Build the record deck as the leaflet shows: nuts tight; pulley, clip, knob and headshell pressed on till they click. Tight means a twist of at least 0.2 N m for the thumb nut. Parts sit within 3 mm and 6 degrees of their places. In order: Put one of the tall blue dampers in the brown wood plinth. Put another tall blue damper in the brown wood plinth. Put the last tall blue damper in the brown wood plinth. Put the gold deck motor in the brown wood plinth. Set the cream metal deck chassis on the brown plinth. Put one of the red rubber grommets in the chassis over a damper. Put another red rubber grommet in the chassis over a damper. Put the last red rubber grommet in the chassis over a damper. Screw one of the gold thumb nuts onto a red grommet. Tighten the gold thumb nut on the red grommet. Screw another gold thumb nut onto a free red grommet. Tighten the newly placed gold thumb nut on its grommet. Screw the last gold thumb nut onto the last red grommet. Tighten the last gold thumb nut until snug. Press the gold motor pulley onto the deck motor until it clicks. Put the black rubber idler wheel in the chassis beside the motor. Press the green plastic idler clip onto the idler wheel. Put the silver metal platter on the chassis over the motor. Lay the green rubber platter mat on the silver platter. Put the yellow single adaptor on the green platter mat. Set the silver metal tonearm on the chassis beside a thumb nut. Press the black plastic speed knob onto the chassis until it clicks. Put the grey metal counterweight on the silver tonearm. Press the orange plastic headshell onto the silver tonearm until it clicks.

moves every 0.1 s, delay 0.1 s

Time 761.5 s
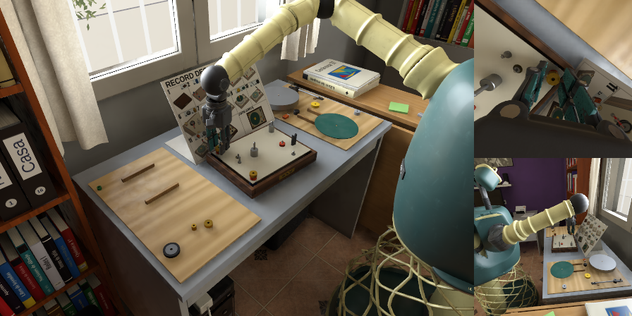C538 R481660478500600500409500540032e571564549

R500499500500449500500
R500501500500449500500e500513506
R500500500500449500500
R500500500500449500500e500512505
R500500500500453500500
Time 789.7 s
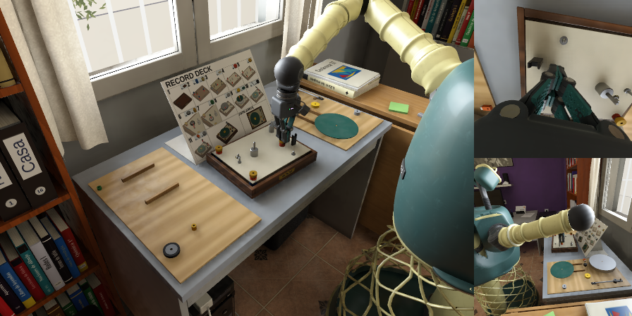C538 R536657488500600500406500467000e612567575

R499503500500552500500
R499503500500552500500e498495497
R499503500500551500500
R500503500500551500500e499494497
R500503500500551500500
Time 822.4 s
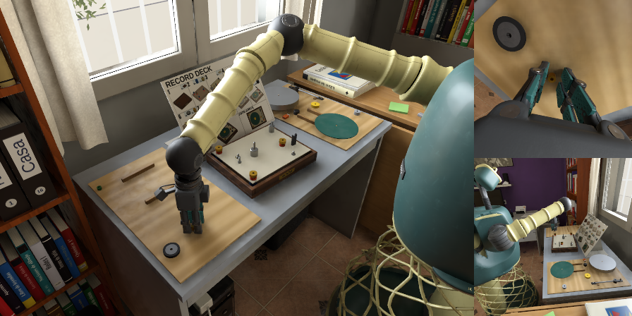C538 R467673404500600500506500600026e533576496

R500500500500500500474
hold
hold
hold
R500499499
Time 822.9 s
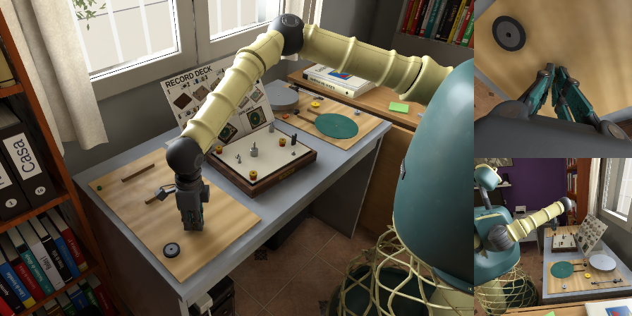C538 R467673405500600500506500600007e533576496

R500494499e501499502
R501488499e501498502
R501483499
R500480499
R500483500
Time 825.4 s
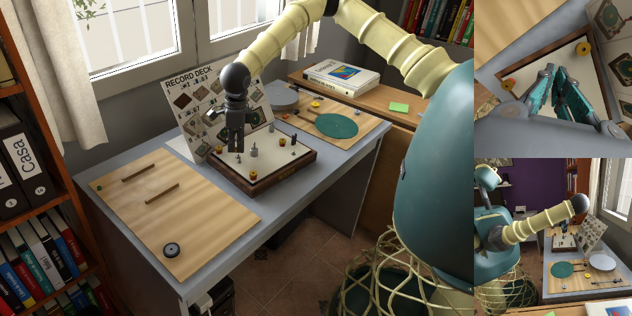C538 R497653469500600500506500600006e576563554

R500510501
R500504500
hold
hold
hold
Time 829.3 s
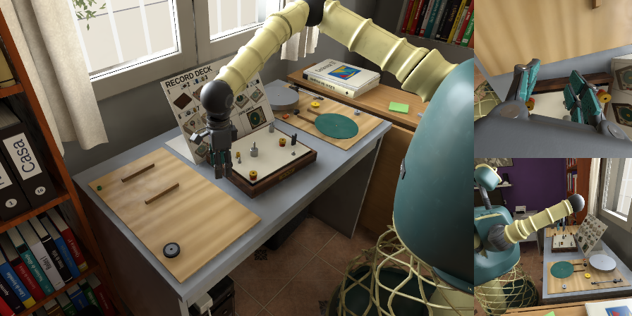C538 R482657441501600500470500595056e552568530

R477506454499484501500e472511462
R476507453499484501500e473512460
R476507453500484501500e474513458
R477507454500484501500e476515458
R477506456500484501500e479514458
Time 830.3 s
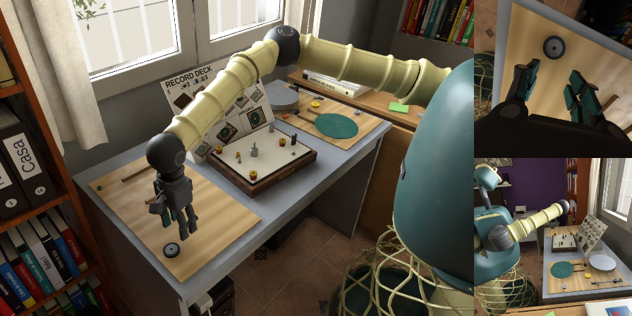C538 R456665391501600500421501561056e528584482

R492513486e495511484
R497510497e498507496
R499505500500500501500
R500502500
hold
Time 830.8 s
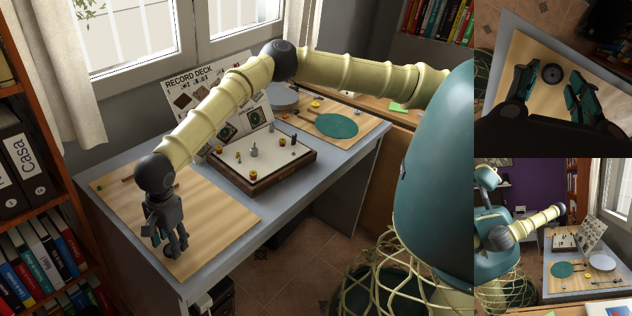C538 R453670385500600500417500555056e527587477

hold
hold
R501503500
R502506500
R501507500
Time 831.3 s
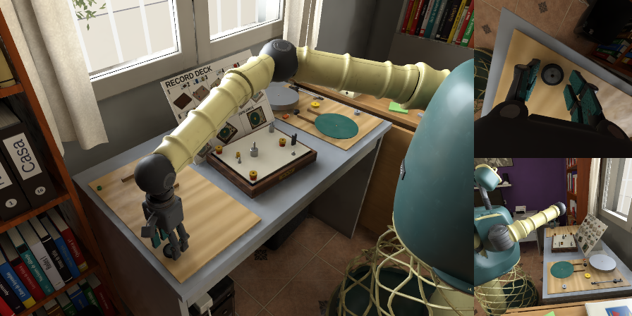C538 R454671385500600500417500555056e527588478

R500505500
hold
hold
R500500499500500500460
R500500499500500500460
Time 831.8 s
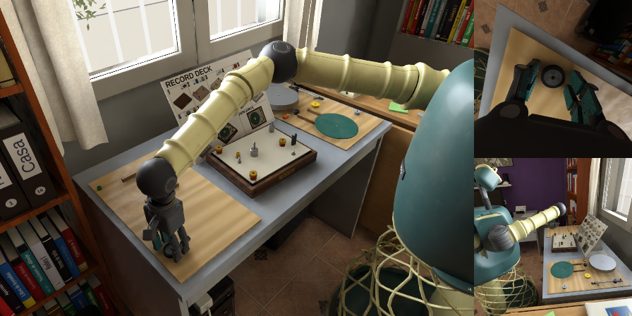C538 R454673386500600500417500555056e526589478

R500500500500500500460
R500499500500500500460
R500499500
R500494500
R500488500
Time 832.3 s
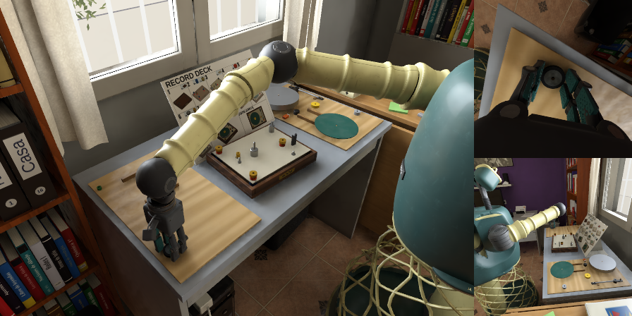C538 R454673386500600500417500555040e526588477

R500481500e502493503
R501479499
R501484500
R500489499
hold
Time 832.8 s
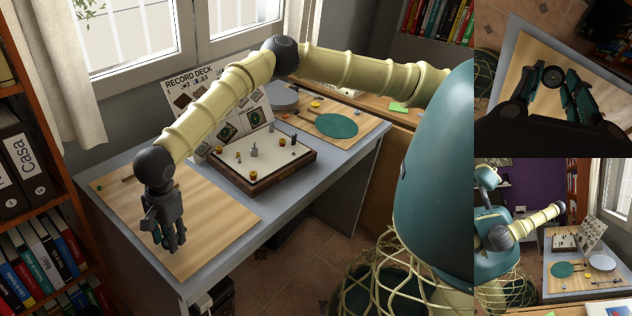C538 R454664385500600500417500555040e527583478

R500498500
hold
hold
R504499507500498500500
R509497516500497500500e504497520
R516495528499496500500e508494535
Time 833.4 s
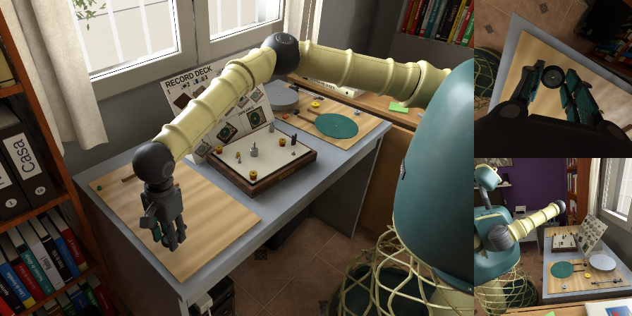C538 R454663386500600500416500554040e528583479

R522494537500494500500e512491543
R524494542500493500500e515491547
R524495543500493499500e517492547
R525493544500493499500e519492546
R526492544500493499500e521492545
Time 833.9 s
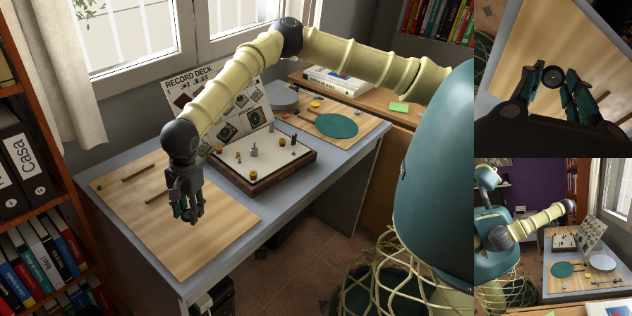C538 R466660406499600500411499545040e535578502

R526493544501493499500e523493544
R525494544501493499500e524494542
R524494543500493499500e525495540
R523493543500494499500e527496539
R524493543501494499500e528497538
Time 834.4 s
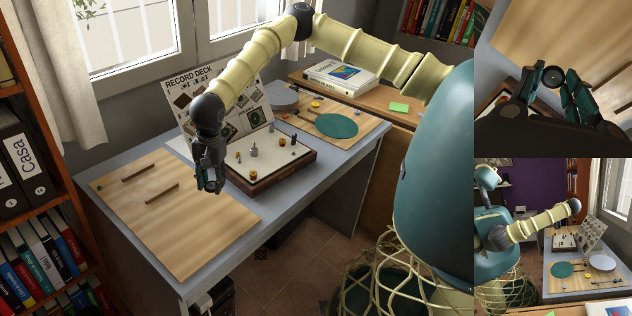C538 R481656433499600499405499532040e551574531

R525494543501493499500e530498538
R525493543500493499500e532499537
R524494543500493499500e534500536
R522496540500494499500e532500531
R518500534501494499500e527501525
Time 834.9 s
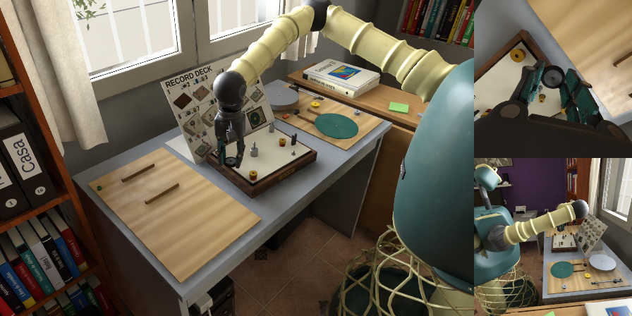C538 R494653456499600499402499519040e569574552

R511505521e515504515
R504509508
R501508501
R500503500
R500500500
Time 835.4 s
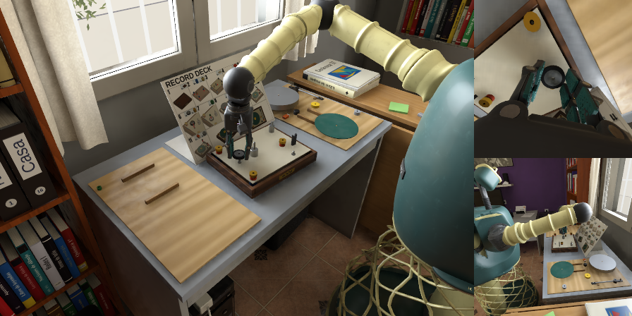C538 R498656464500600500401500515040e573575556

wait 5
R500499499
hold
hold
hold
R500501500
R501503499
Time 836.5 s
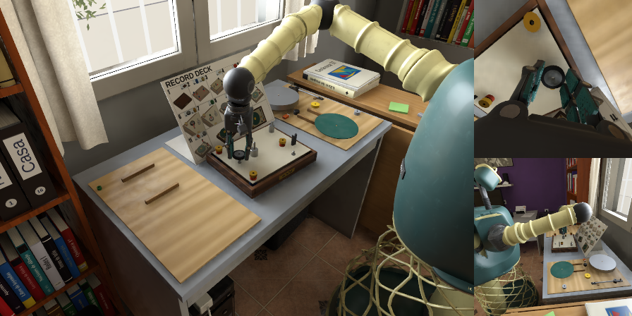C538 R498656464500600500401500515040e573575555

R501504499
R500503500
R500502500
R500502499
R500504499
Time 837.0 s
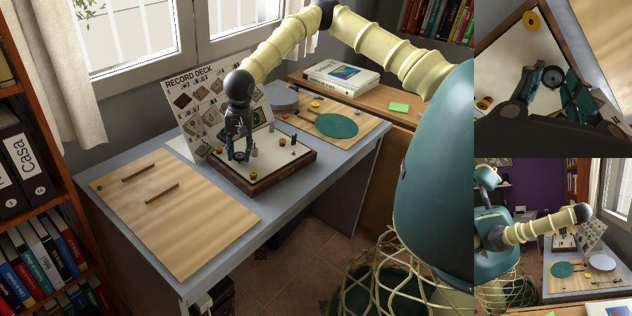C538 R498657464500600500401500515040e572576555

R500504499
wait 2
R500501499
R500498499
R500495499
R501494500
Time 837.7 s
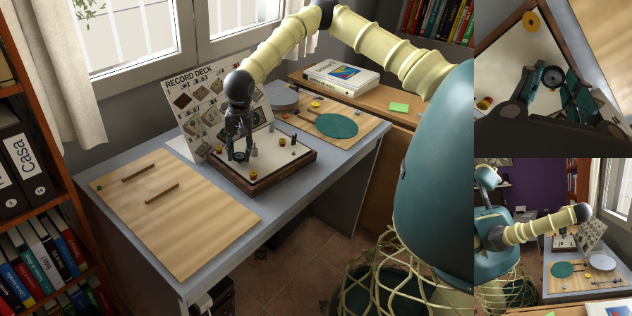C538 R498657464500600500401500515040e572575555

R501496500
hold
hold
R500501501
R500502502
R500503501
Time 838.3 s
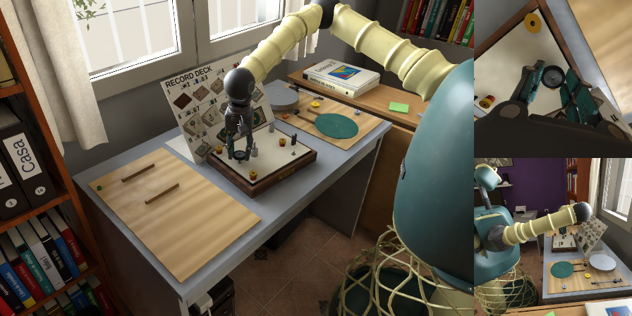C538 R499656464500600500401500515040e573575556

R499503500e499506501
R500503499e499506501
R500503499e499502500
R501503499
R501504499
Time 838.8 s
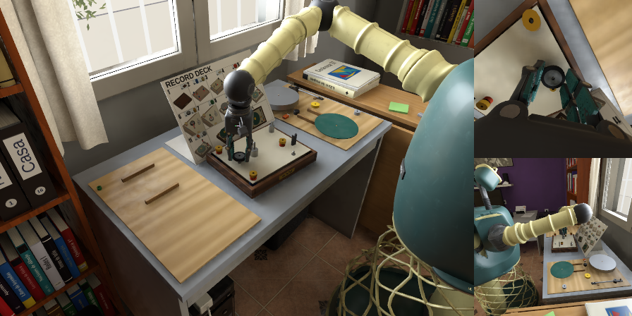C538 R499657464500600500401500515040e573576556

hold
R500501500
hold
hold
R500503500
R500506499
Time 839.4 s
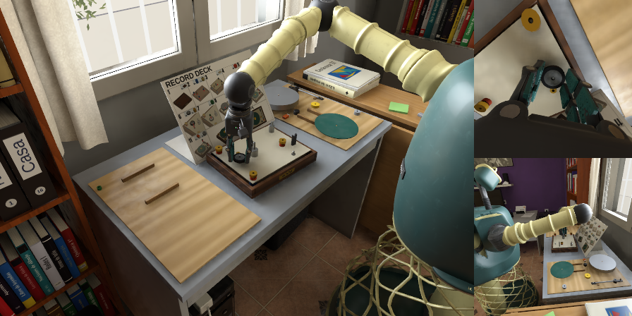C538 R499659464500600500401500515040e573576556

R500506499
R500504500
hold
hold
hold
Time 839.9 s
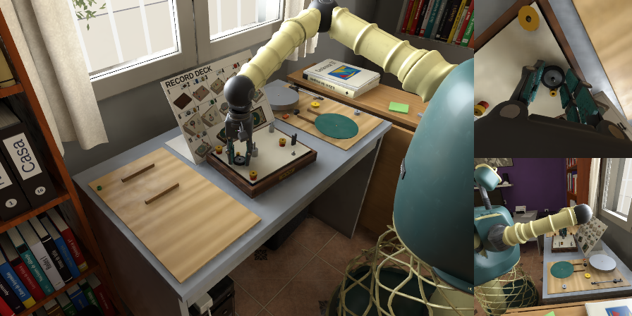C538 R499661464500600500401500515040e572577556

R500500500500499500515
R500500500500499500511
hold
hold
R500494499
R500486499e502495500
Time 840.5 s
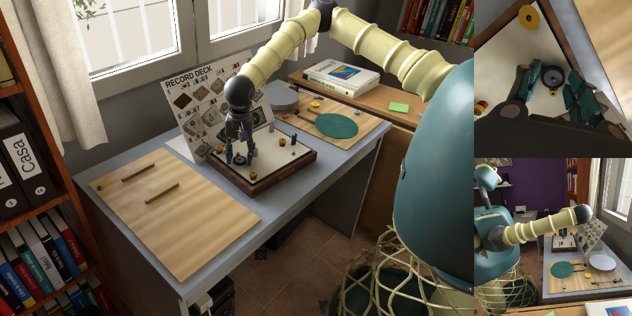C538 R499661464500600500401500514051e572577556

R500476499e504493501
R500467499e505486499
R500467499e506483499
R501476499e504489499
R500488500
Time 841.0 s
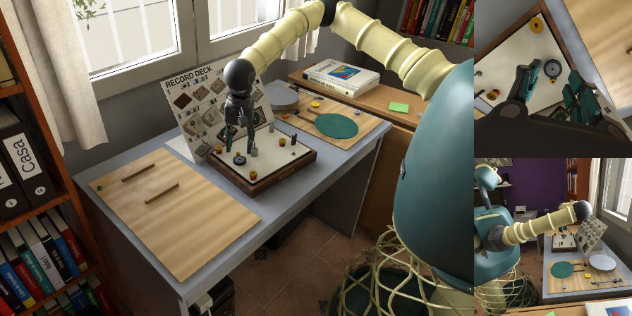C538 R499646464500600500401500514051e575571555

R499495500
hold
hold
hold
B501500504
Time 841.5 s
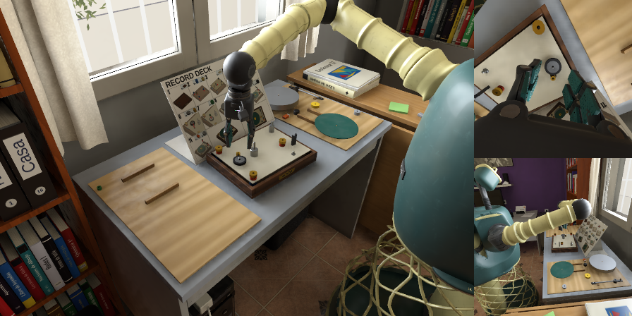C538 R499644464500600500401500514051e575570555

B503500515
B505500529
R499501498 B507500542
B509500553
R499500498 B510501560
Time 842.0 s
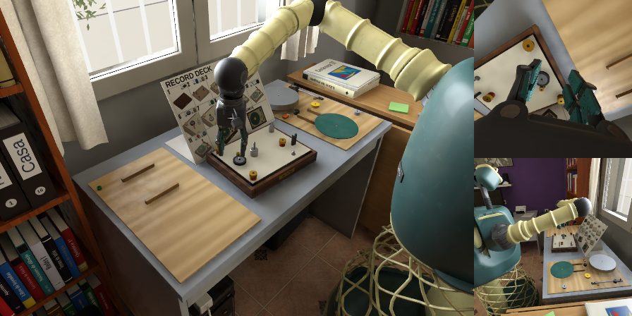C538 R492644450500600500400500505051e559570548

B510501564
B510501564
R501499500 B510501562
B508501554
B506501543
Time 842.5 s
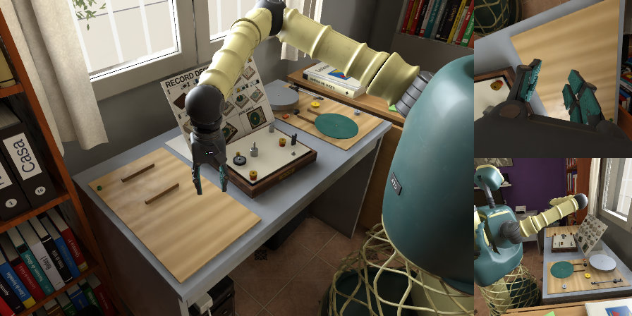C538 R478644407500600500402500479051e515570517

B504500530
R500499501 B502500515
R500500503
hold
hold
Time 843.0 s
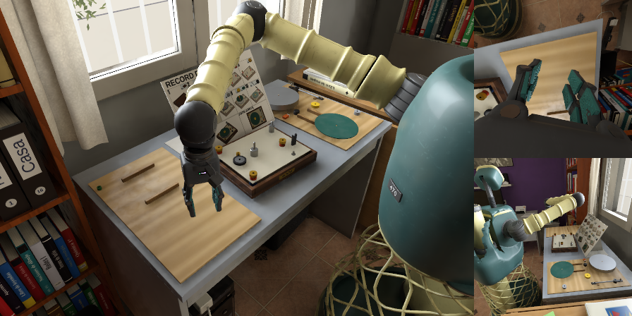C538 R476644396500600500404500472051e508570511

hold
hold
hold
R493501504500503500475
R484503509500506500500
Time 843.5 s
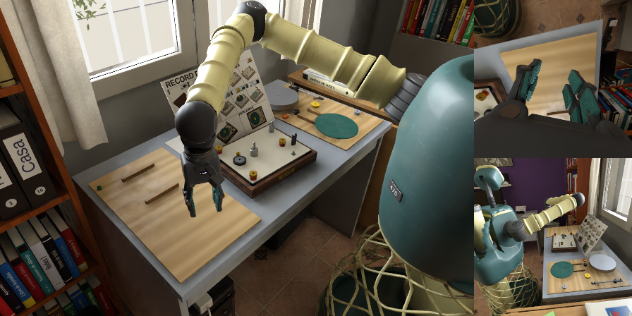C538 R476645396500600500404500472051e508570511

R472505516500510500500e501506506
R463507521500513500500e501509508
R458508524500515500500e501508507
R457508524500516501500e500507504
R457508524500516501500e500507504
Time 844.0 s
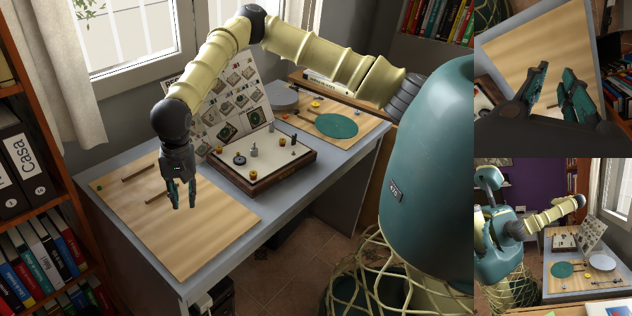C538 R457648406501600500400501495026e508574514

R456507526500516501500e499507502
R456507526500516501500e498507500
R456507524500516501500e496506496
R456508522501516501500e494508493
R456509522501516501500e493509491
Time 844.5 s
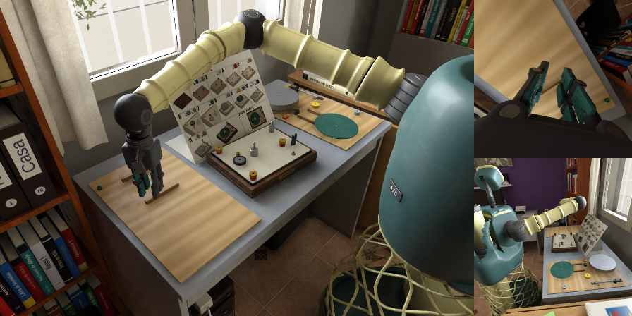C538 R435652419501600499403501523026e507577514

R456509524500516501500e493509491
R456508525500516501500e493509490
R457509524500516501500e492509487
R457508523501516501500e491510484
R457507523501515501500e490511481
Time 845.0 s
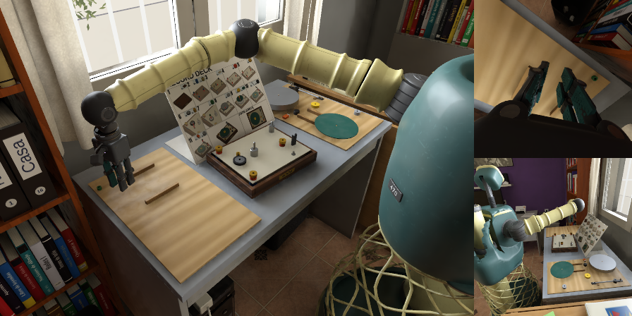C538 R411657432501600499414501551026e503583508

R457507523500515501500e489511478
R461509521500515501500e489513477
R468512516501512501500e490513477
R481513509501507502500e493512487
R492512503501503502500
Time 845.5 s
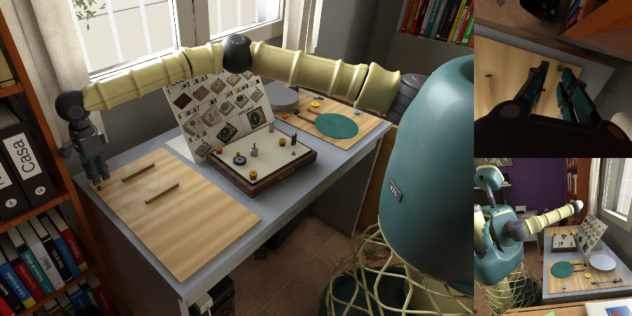C538 R388663445501600499432501573026e496591495

R498507500
R499503499
R500501499500500500500
hold
hold
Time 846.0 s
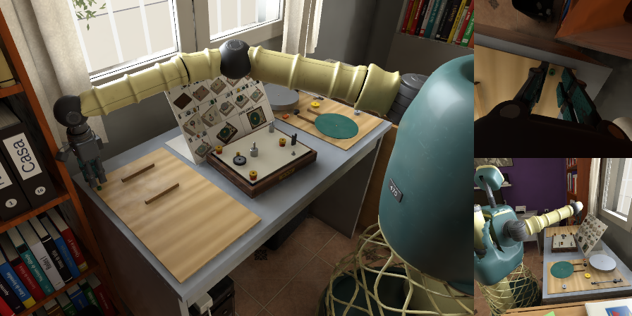C538 R387666445500600500433500575026e496593494

R501509499
R502518499
R502518500
R501512500
hold
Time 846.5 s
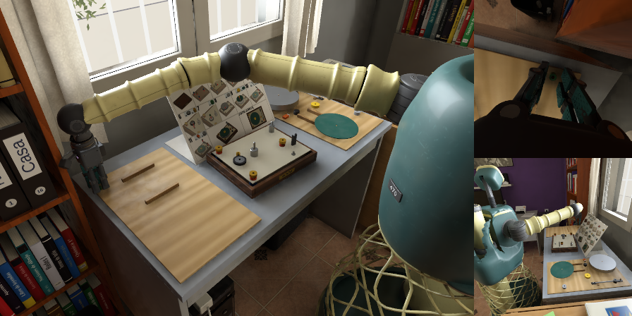C538 R387672446500600500433500575026e496595494

R500501499
R500500500500500500474
hold
hold
hold
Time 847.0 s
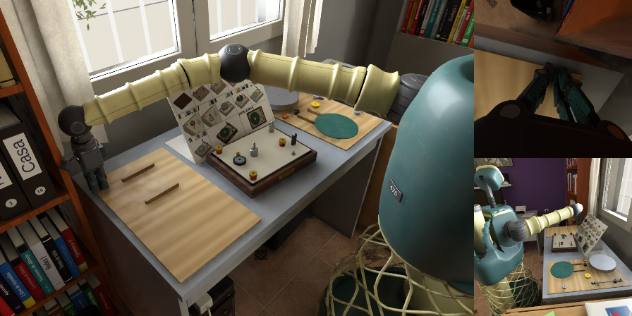C538 R387673445500600500433500574007e496596494

hold
hold
R500498499
R500493499
R500488500
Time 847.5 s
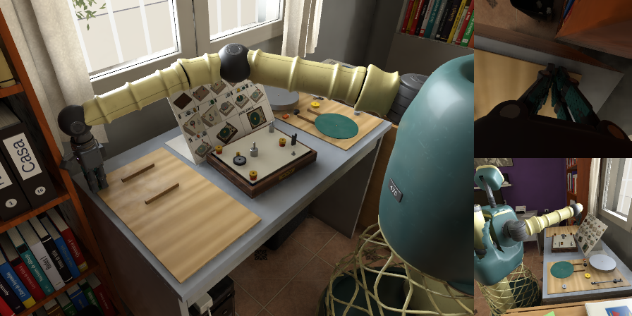C538 R387673445500600500433500574006e496595494

R501482500e502494503
R501479500
R501483500
R500489500
R500495499
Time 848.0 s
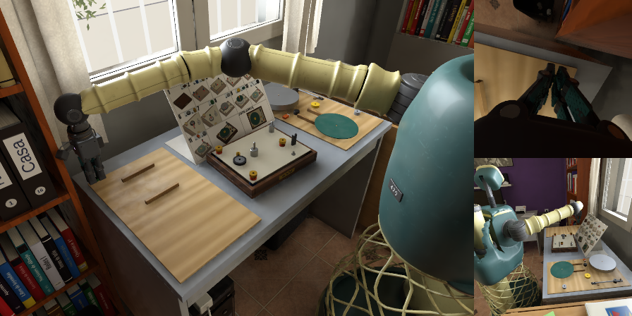C538 R388663446500600500433500574006e496591495

hold
hold
hold
R511498501500501500500
R523497503500502500500
R537495507500503500500e518488540
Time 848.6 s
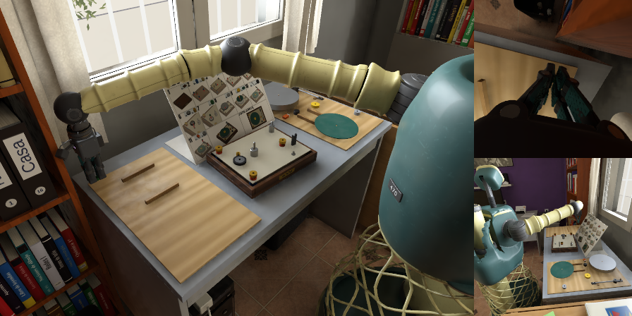C538 R389663445500600500434500575006e497590497

R547495509500504500500e523488548
R552495509499505499500e526488548
R553495509499505499500e525489543
R554494509500505499500e526490540
R554493509500505498500e527490537
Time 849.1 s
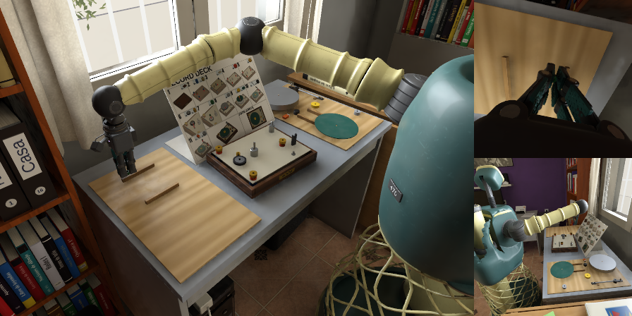C538 R417660450498600500441499580006e513581526

R554493508500504498500e527491534
R553493507500504499500e527493532
R552494507500505499500e527497531
R553494508500505498500e528498530
R553495508500505498500e529500530
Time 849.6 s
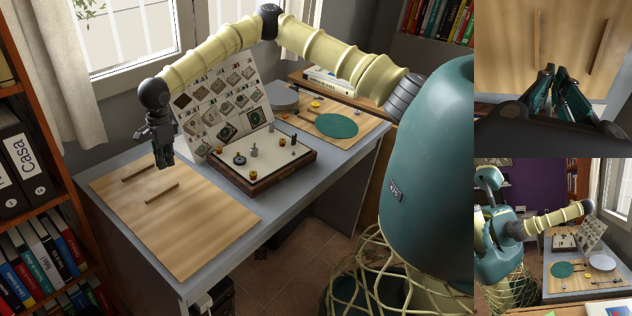C538 R444657454498600500447499585006e525578541

R553494508500505499500e529501528
R554495509500505499500e531501528
R555495510500505499500e532503527
R556495511500505498500e534506528
R555495512500505498500e535508527
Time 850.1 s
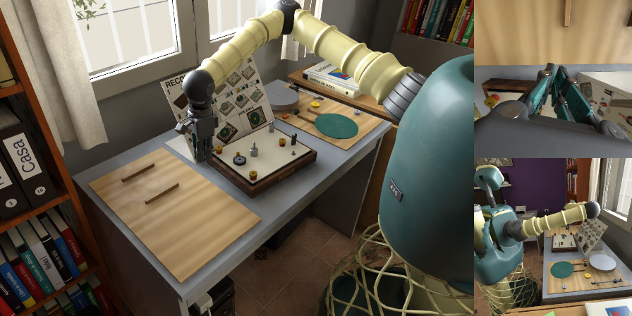C538 R476654460499600500457499590006e546580560

R551496511500504499500e533508523
R544498508500504499500e527509518
R528504504
R512510501
R504509499
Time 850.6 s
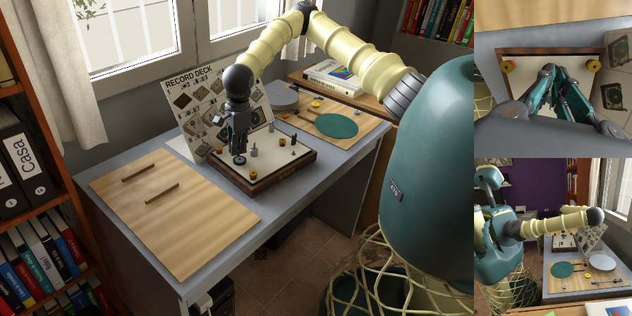C538 R498654464499600500462500593006e558584568

hold
hold
hold
hold
R500501499
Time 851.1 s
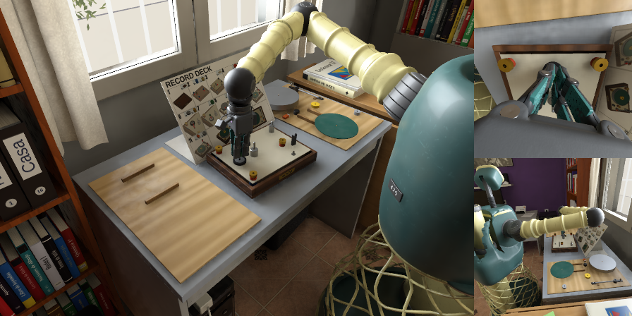C538 R499656464500600500462500593006e558584568

R500501499500501500500
R500502499
R501503499
R501504499
R500505500
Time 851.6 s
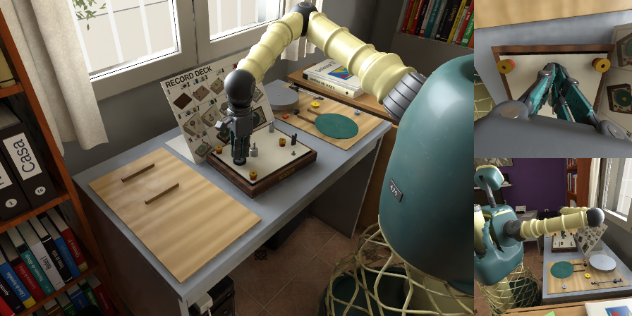C538 R499658464500600500463500593006e558584568

R500503500
hold
hold
R501502499
R501504499
R501505499
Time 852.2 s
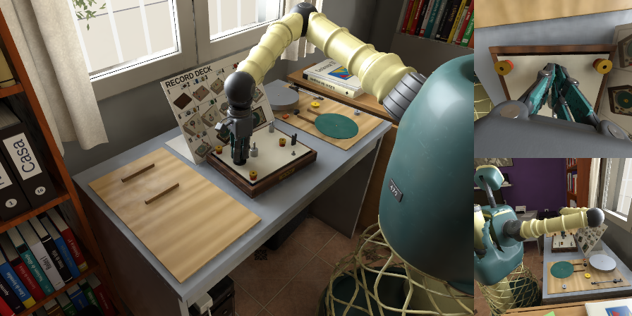C538 R499659464500600500463500593006e558585568

R501504499
hold
R502504499
hold
hold
R502504499500500499514
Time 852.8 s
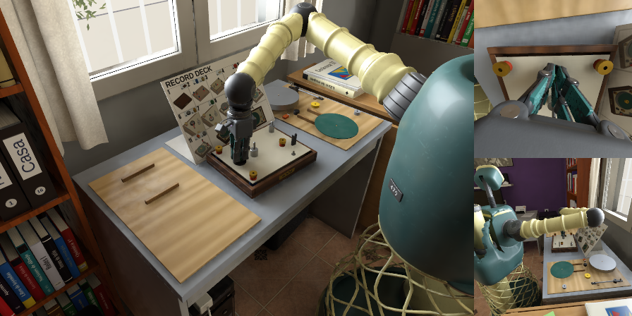C538 R499659464499600500463500593006e557585568

R502504499500500499511
hold
hold
hold
hold
